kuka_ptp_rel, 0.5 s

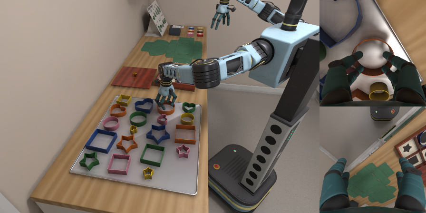R joints 96 30 -68 73 -93 115 134, 540 -179 1161, 0 0 -100, 0 100 0, 112, tips 19 -66 131, 19 66 131, -19 66 131, -19 -66 131. L joints 32 95 -53 110 -93 68 -73, 365 458 893, 0 0 -100, 0 -100 0, 42, tips 19 29 131, 19 -29 131, -19 -29 131, -19 29 131. Torso joints 730. Base. Camera -300 1040 1589, 61 -49 -63, -63 -77 0

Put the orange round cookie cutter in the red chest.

R: PTP_REL {A1 0.02, A2 -0.06, A3 -0.02, A4 -0.09, A5 -0.02, A6 0.00, A7 -0.04}
L: PTP_REL {A1 -0.53, A2 -0.78, A3 -0.37, A4 -0.51, A5 -0.78, A6 -0.69, A7 0.21}
L: GRIP(82.9)
L: SET_thumb({thumb_x 0.8, thumb_y 20.0, thumb_z -1.3})
L: SET_index({index_x 0.0, index_y -22.4, index_z -1.2})
L: SET_middle({middle_x 0.0, middle_y -24.7, middle_z -0.9})
L: SET_ring({ring_x 0.0, ring_y 21.0, ring_z -1.2})
